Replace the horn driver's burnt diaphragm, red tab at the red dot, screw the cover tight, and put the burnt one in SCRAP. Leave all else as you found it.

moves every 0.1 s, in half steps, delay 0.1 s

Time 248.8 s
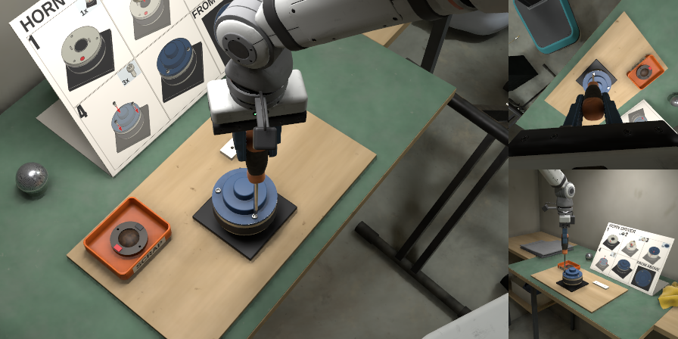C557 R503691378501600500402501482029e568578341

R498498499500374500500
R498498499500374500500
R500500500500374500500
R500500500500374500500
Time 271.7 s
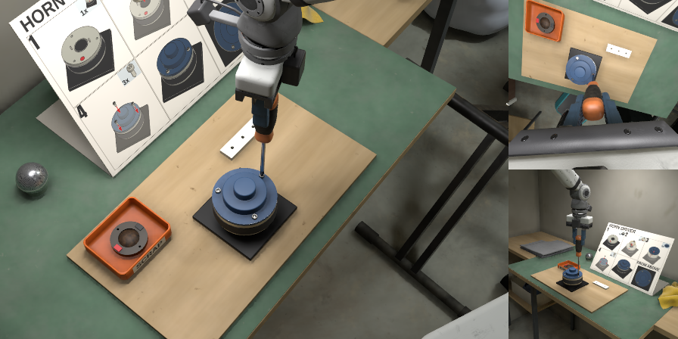C557 R507692396499600499530501595029e567581349

R501498503500380500500
R501500503500374500500
R500498500500374500500
R500498500500374500500
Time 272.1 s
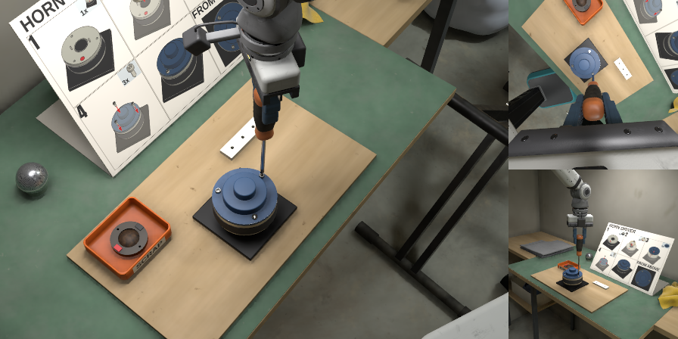C557 R506691397500600499459501591029e567581349

R499500502500374500500
R499500502500374500500
R497498501500376500500
R498498499500376500500
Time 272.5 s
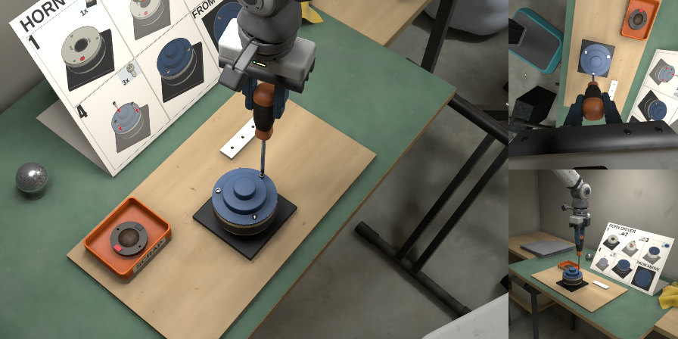C557 R506691396500600500404500528029e567581349

R498498499500374500500
R498500499500374500500
R498500499500374500500
R498500499500374500500
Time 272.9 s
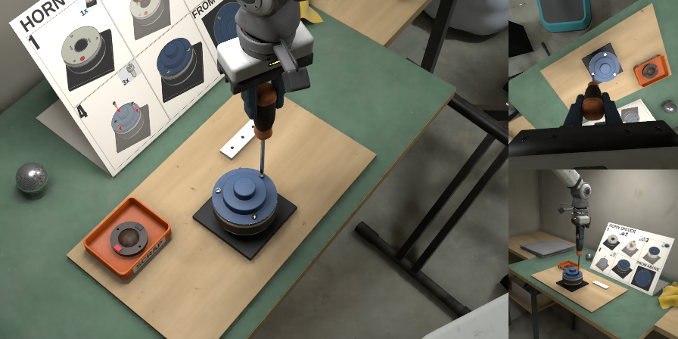C557 R506691395500600500417500445029e567581349

R498498499500374500500
R498498499500374500500
R499498497502374501500
R499500497502374501500
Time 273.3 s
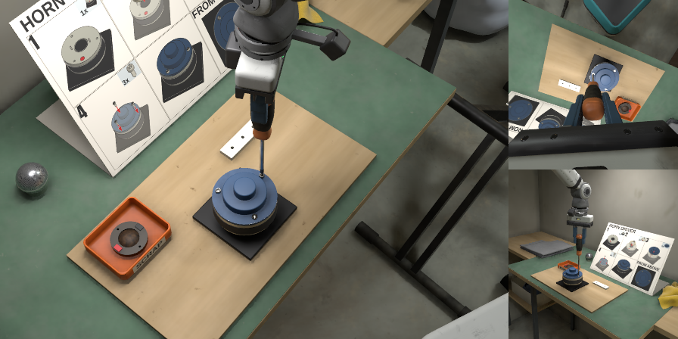C557 R506691395500600500478500402029e567581349

R501500498500374500500
R501500498500374500500
R503502499500376500500
R503502499500384500500
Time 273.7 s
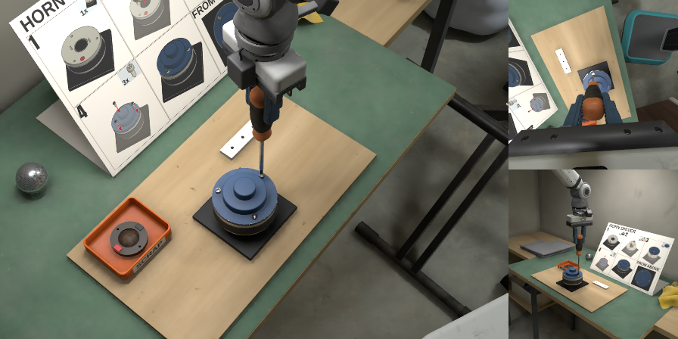C557 R507691395500600500569500427029e567581349

R501504498500422500500
R500506500
R501508498
R503508499500500500500
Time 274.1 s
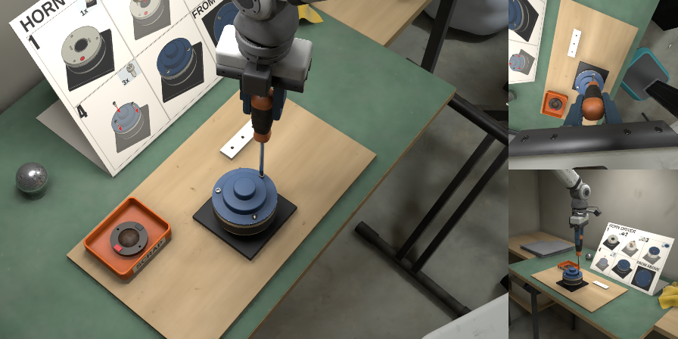C557 R507692396499600500597500475029e566581349

hold
hold
hold
R500504500500548500500
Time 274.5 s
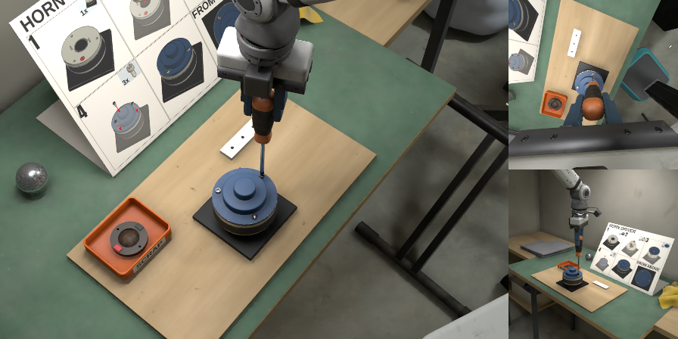C557 R507692395499600500597501475029e566581349

R497506501500596500500
R497506501500624500500
R499506502500628500500
R499506502500628500500
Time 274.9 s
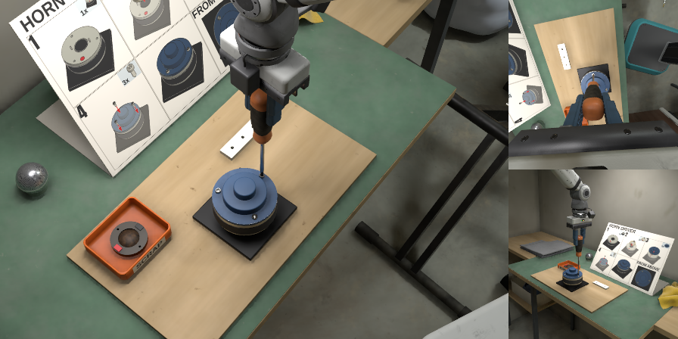C557 R507692395500600500564501423029e566581349

R500506504500628500500
R500506504500628500500
R501506503500628500500
R501506503502628501500
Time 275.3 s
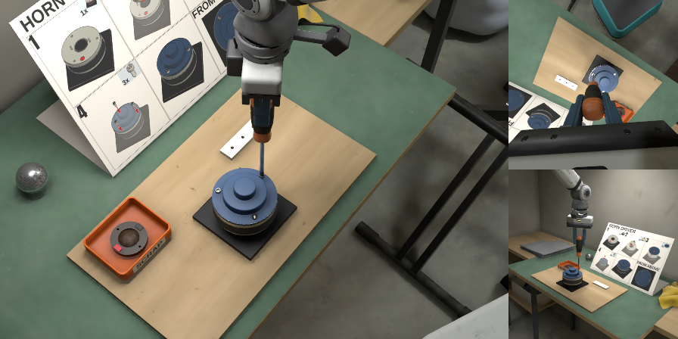C557 R506692395500600500482500402029e566581350

R501506503500628500500
R501506503500628500500
R501506503500626500500
R502506501503626499500
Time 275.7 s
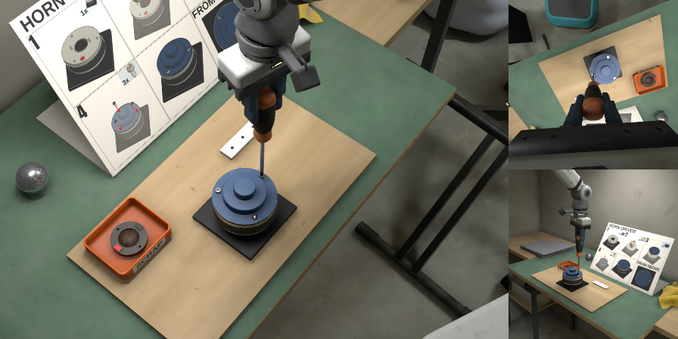C557 R505692395500600500413500450029e566581350

R500506500503628499500
R500506500500628500500
R503506499500628500500
R503506499500628500500
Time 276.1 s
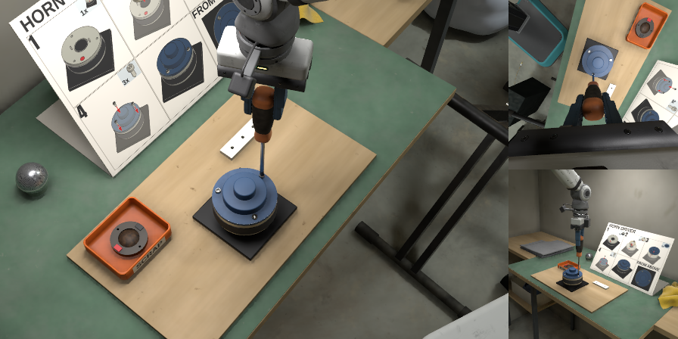C557 R505692396501600499406501534029e566581350

R501506498502628501500
R501506498500628500500
R501506498500628500500
R499506497500628500500
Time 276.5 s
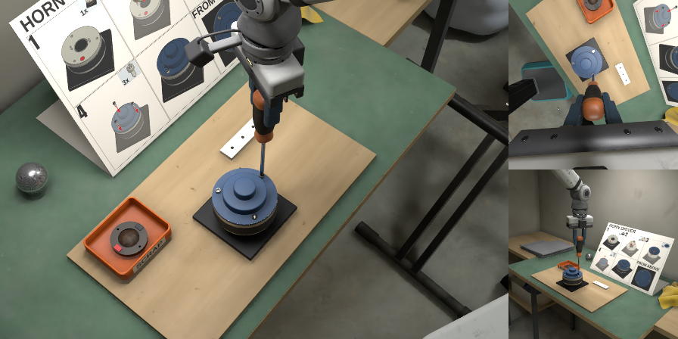C557 R506692397500600499465501594029e567581349

R499504497500620500500
R499498497500580500500
R501490498500528500500
R501490498500460500500
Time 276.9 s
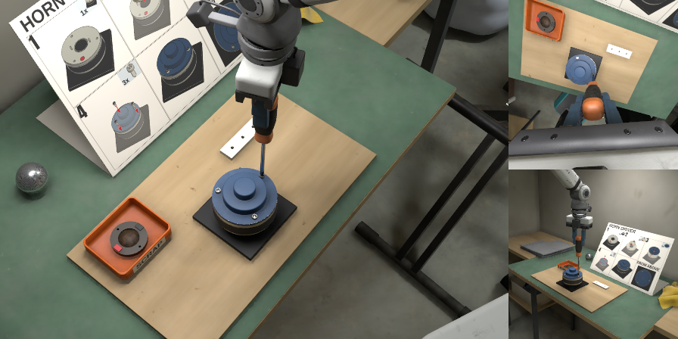C557 R507692396500600499529501596029e567581349

R502492501500406500500
R501498503500378500500
R500500504500374500500
R499500502500376500500
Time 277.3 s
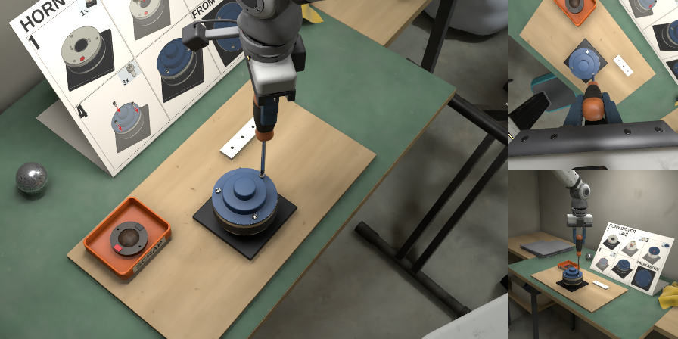C557 R506691396500600499469501595029e567580349

R499498502500376500500
R499498502500374500500
R499500502500374500500
R498500499500374500500
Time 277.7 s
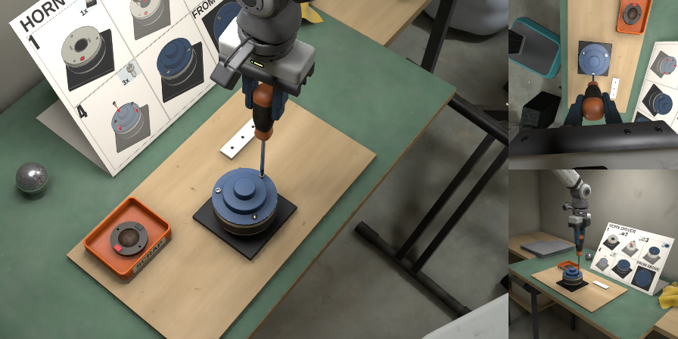C557 R506691396500600500407500538029e567581349

R498498499500374500500
R498498499500374500500
R498498499500374500500
R498500499500374500500
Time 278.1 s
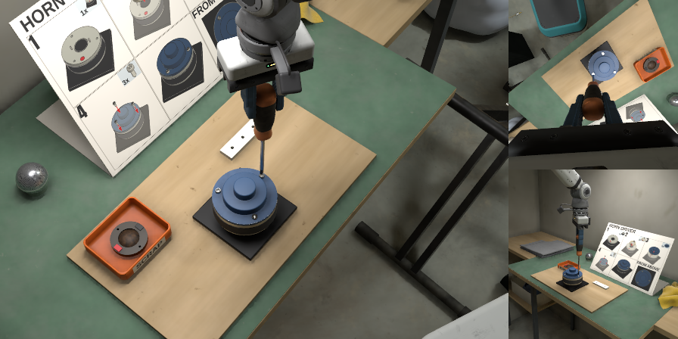C557 R505691395500600500407500464029e567581349

R498500499500374500500
R498500499500376500500
R499498497500376500500
R501498498500374500500
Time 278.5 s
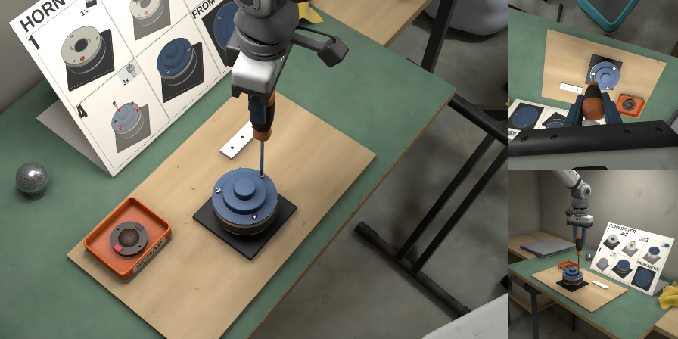C557 R506691395500600500477500403029e567581349

R501500498502374501500
R501500498502374501500
R501500498500374500500
R501500498500374500500
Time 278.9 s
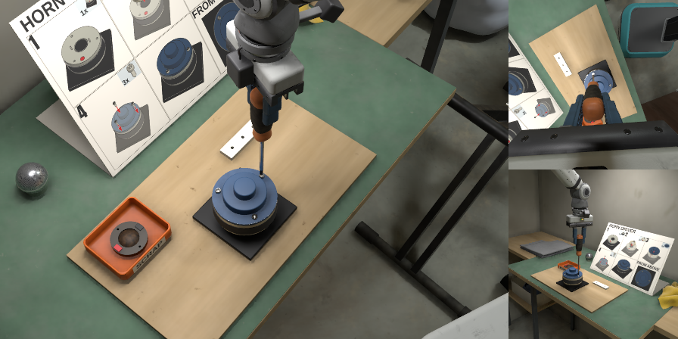C557 R507691395499600500560501420029e567581349

R503504499500382500500
R503504499500422500500
R501506498
R500506500
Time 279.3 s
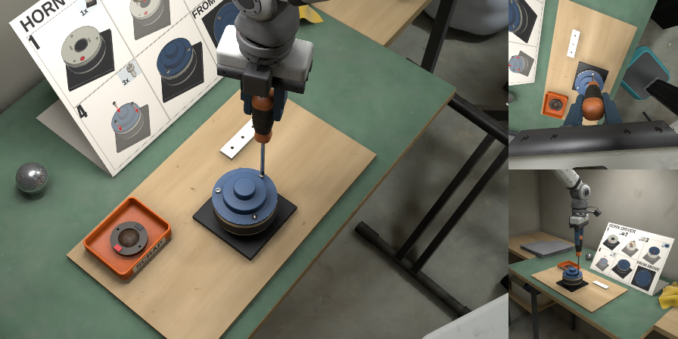C557 R507692395500600500597500475029e567581349

R500508500500500500500
hold
hold
R500506500500548500500
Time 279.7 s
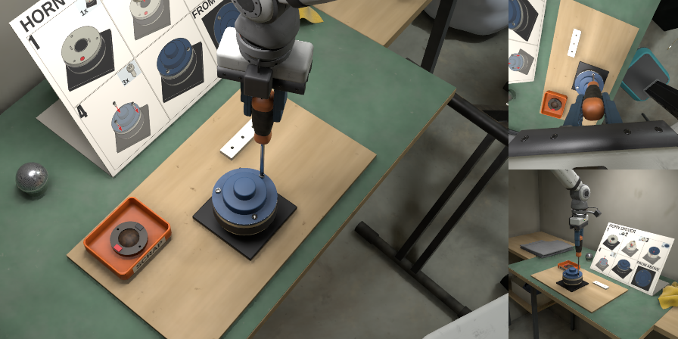C557 R507693395499600500597501475029e566581349

R498506499500596500500
R497506501500624500500
R497506501500626500500
R499506502500628500500
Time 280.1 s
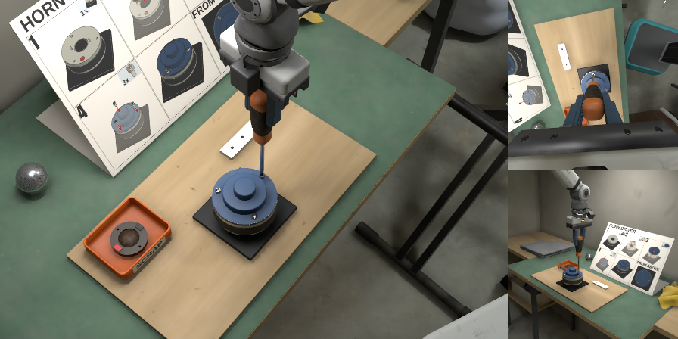C557 R507693395500600501564501423029e566581349

R499506502500628500500
R500506504500628500500
R500506504500628500500
R502506504500628500500
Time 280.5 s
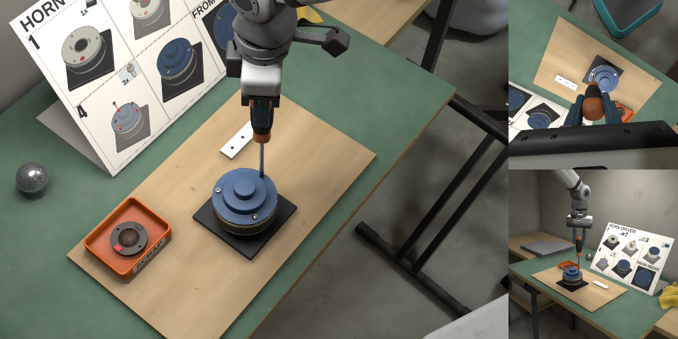C557 R506693395501600500483501401029e566581349

R503506502500628500500
R502506501500628500500
R502506501500628500500
R502506501500628500500
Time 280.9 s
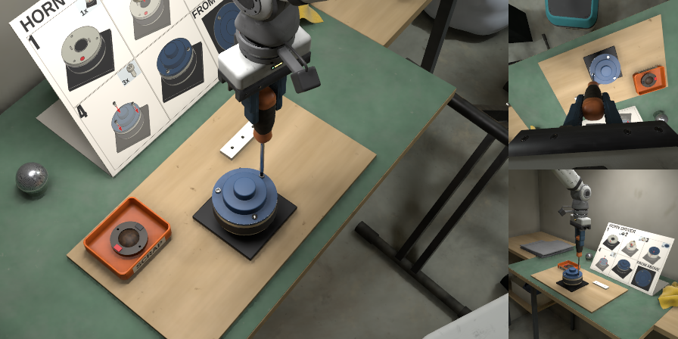C557 R505693395500600500413500450029e566581350

R502506501500628500500
R503506499500628500500
R501506498501626498500
R501506498501626498500
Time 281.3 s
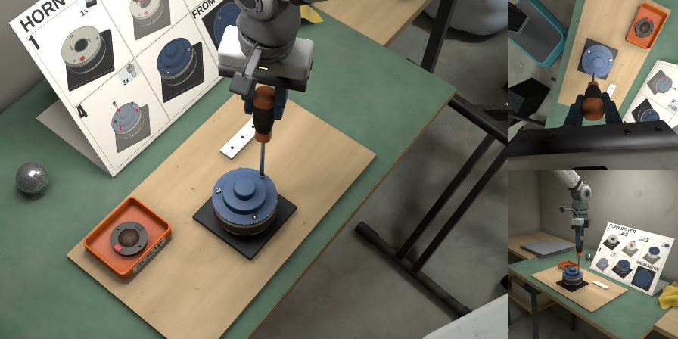C557 R505693396500600499406500534029e566581350

R501506498500628500500
R503506499500628500500
R501506498500628500500
R499506497500628500500
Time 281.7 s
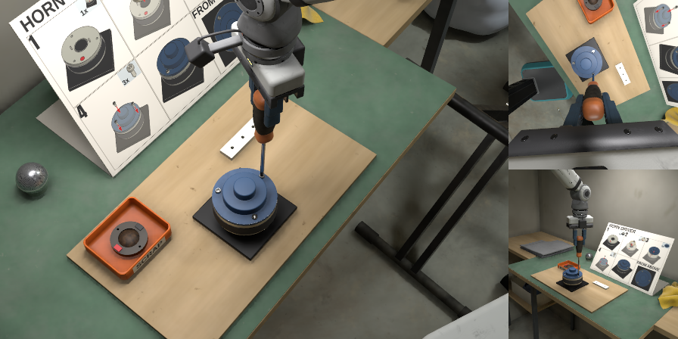C557 R506693397500600499455501589029e567581349

R499504497501620498500
R501496498500580500500
R500490500500528500500
R502488501500460500500
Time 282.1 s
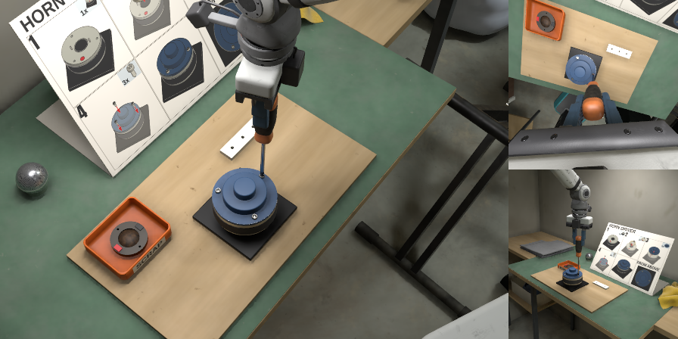C557 R507693396500600499529501596029e567581349

R500492500500408500500
R501498503500380500500
R501500503500374500500
R501500503500374500500
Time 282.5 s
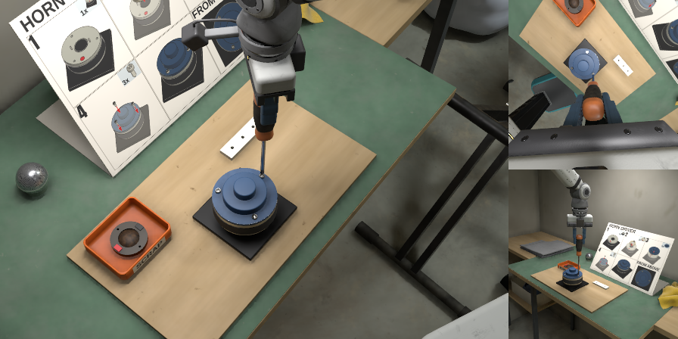C557 R506691397500600499469501595029e567581349

R497500501500374500500
R497500501500374500500
R497500501500374500500
R500498500500376500500
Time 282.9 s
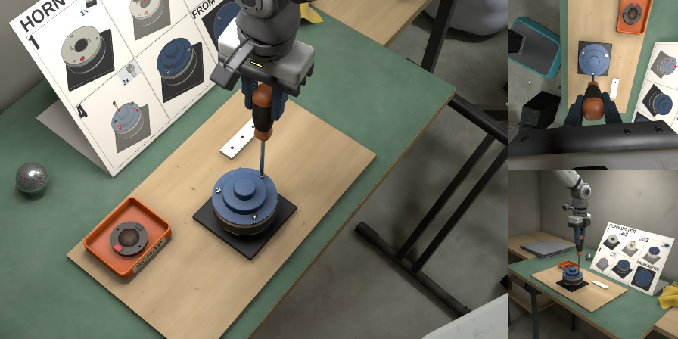C557 R505691396500600500407500538029e567581349

R498498499500376500500
R498500499500374500500
R497500501500374500500
R498500499500374500500
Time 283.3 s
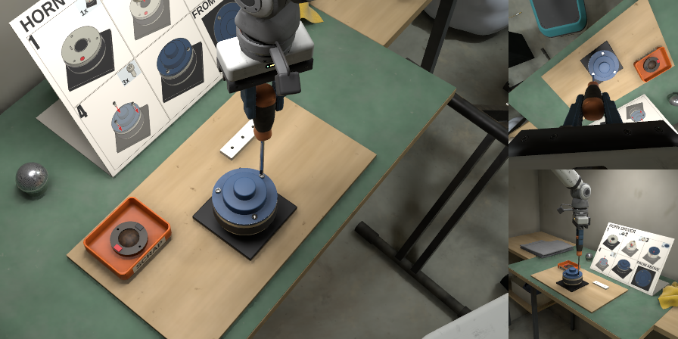C557 R505691395500600500411500454029e567581349

R498498499500374500500
R499498497500374500500
R499498497500374500500
R499500497500374500500
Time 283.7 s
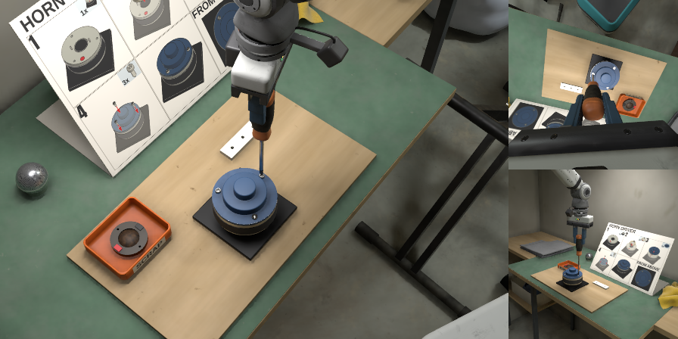C557 R506691395500600500478500402029e567581349

R501500498500374500500
R501500498502374501500
R501500498502374501500
R502500497500374500500
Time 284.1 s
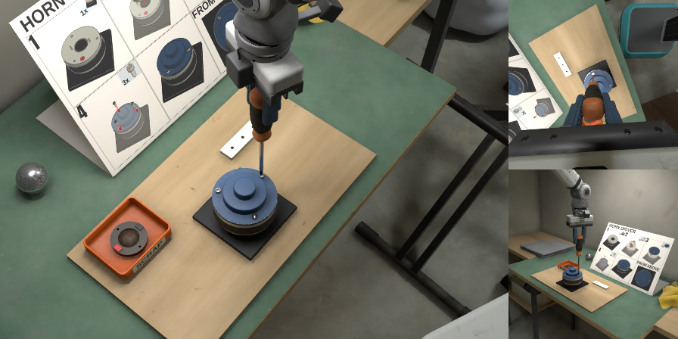C557 R507691395499600500560501420029e567581349

R501502498500382500500
R500504500500424500500
R500506500500468500500
R501506498
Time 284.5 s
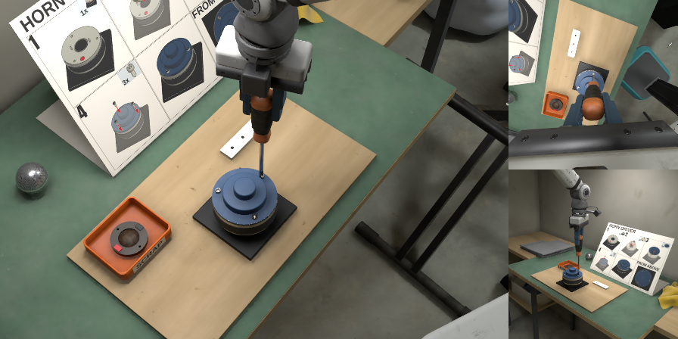C557 R507692395499600500597501474029e566581349

R501508498
R500506500
hold
hold
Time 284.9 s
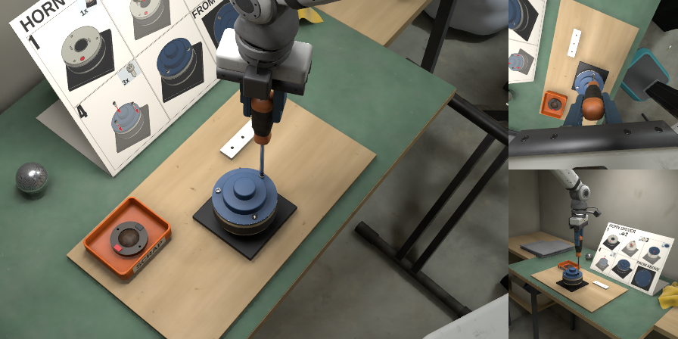C557 R507693395500600500597500475029e566581349

R500506500500548500500
R500506500500596500500
R499506502500624500500
R499506502500628500500
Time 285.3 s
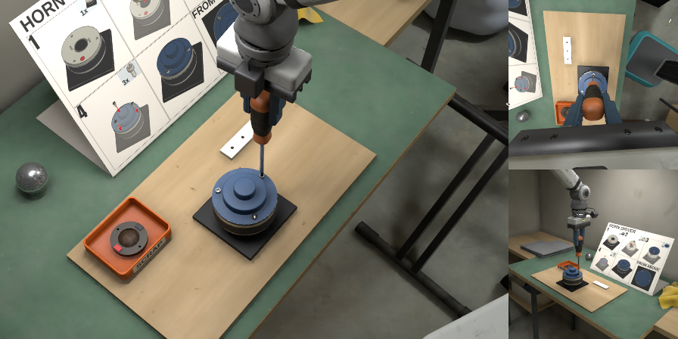C557 R507693395500600501579501439029e566581349

R499506502500628500500
R499506502500628500500
R501506503500628500500
R501506503499628502500
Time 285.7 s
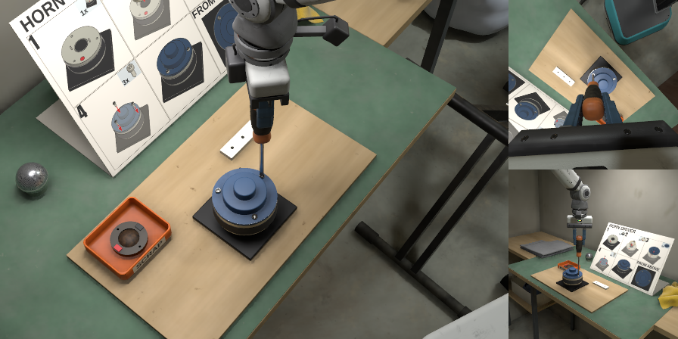C557 R506693395500600501504501400029e566581349

R501506503499628502500
R501506503500628500500
R501508503500628500500
R502508501500628500500
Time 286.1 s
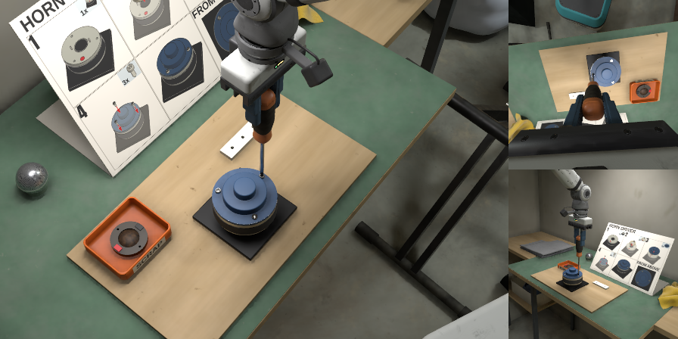C557 R506693395501600500434500425029e566582350

R503508502500628500500
R503508499500628500500
R503508499500628500500
R503508499500626500500
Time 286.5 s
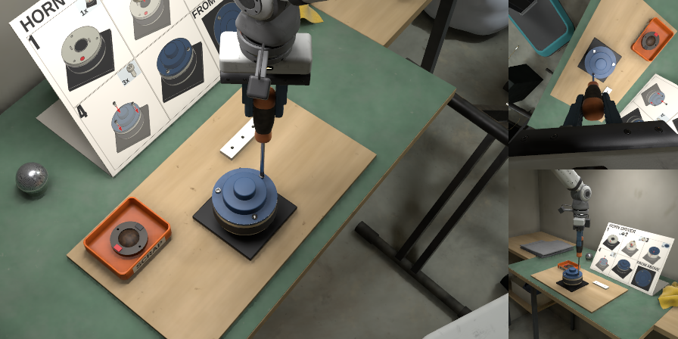C557 R505693396500600499401501513029e566581350

R503508499500626500500
R501508498500628500500
R501508498501628498500
R501508498501628498500
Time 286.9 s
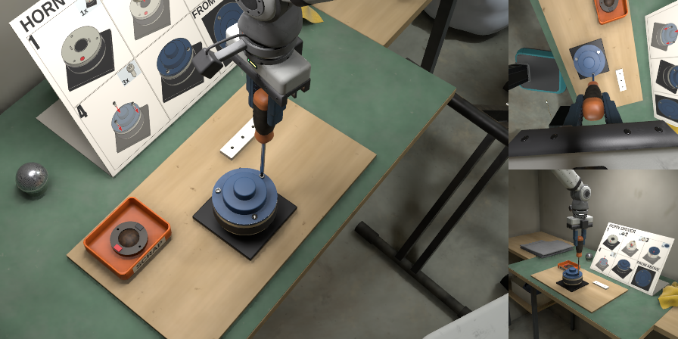C557 R506693397500600499446501584029e567581350

R501508498500628500500
R501506498500620500500
R498498499500580500500
R497490501501528498500
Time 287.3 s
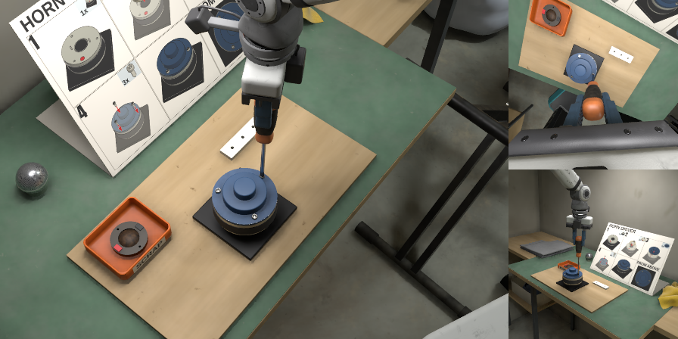C557 R507693397499600499517501599029e567581349

R499488502501460498500
R502492501500408500500
R502498501500380500500
R501500503500374500500
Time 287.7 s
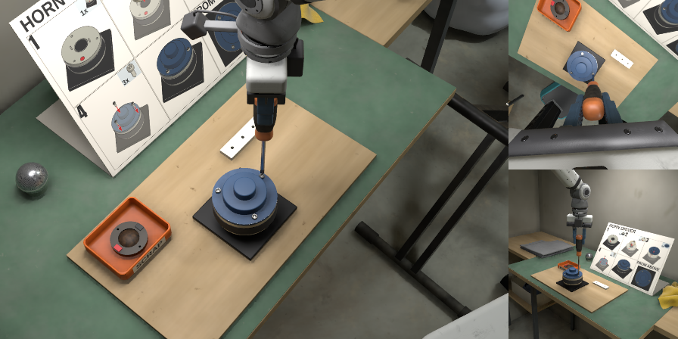C557 R506691397500600499491501600029e567581349

R499500502500374500500
R499500502500374500500
R499500502500376500500
R500500500500374500500
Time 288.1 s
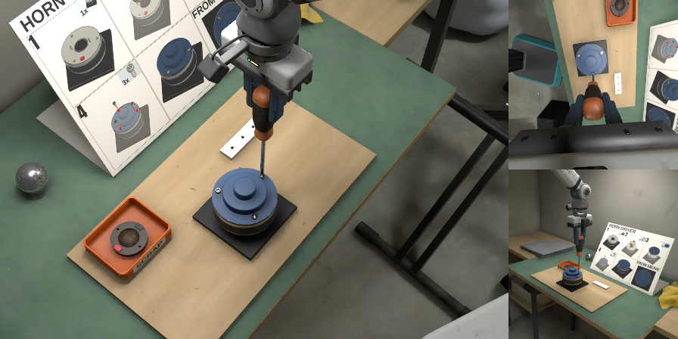C557 R506692396500600500418500557029e567581349

R500500500500374500500
R498498499500374500500
R497498501498376499500
R497500501498374499500
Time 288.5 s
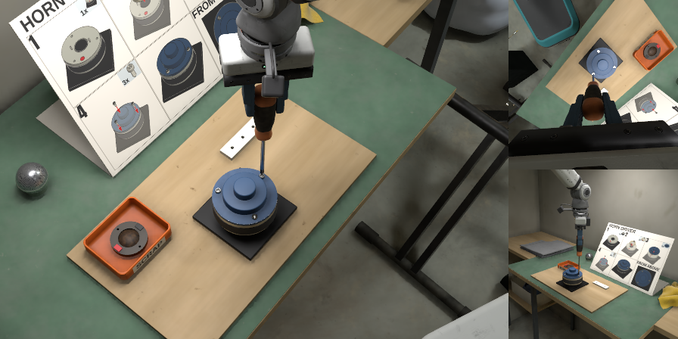C557 R505691396500600500403500474029e567581349

R498500499500374500500
R499500497502374501500
R499498497502374501500
R499500497500374500500
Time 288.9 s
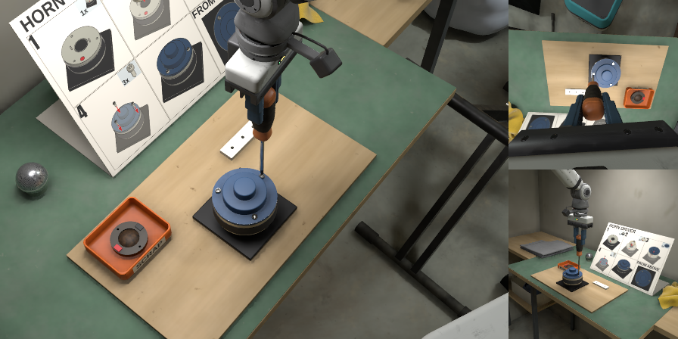C557 R506692395500600501457501410029e567581349

R498500499500374500500
R499500497500374500500
R499498497500374500500
R502500497500376500500
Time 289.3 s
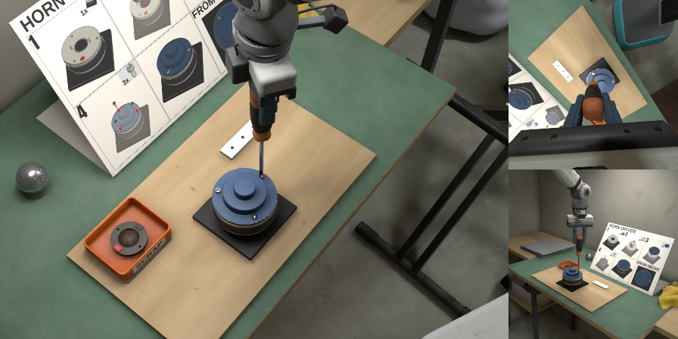C557 R506692395500600500542500409029e566581349

R501502498500376500500
R501502498502382501500
R501502498502422501500
R503504499500466500500
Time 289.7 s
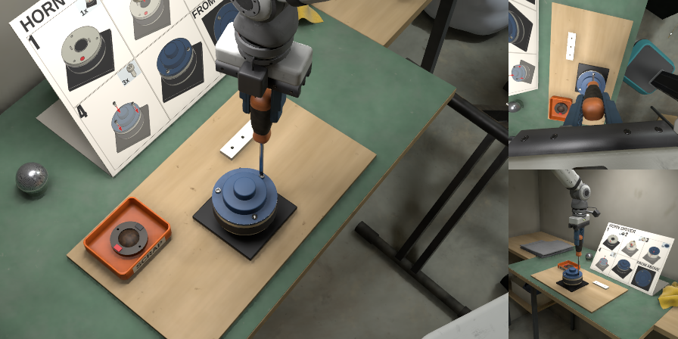C557 R507692395499600500595501469029e566581349

R503508499
R500508500
R500506500
hold
